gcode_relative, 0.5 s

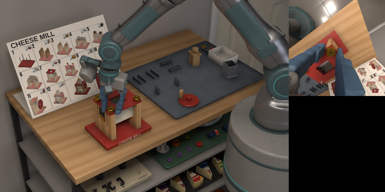R 401 440 154, 8 7 -99, 74 66 11, 34. Base. Camera -759 1073 1165, 67 -46 -59, -56 -83 1

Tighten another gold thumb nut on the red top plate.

G91 G1 X-10.7 Y5.2 Z-0.3 A-0.2 B0.2 C41.5 S34.4
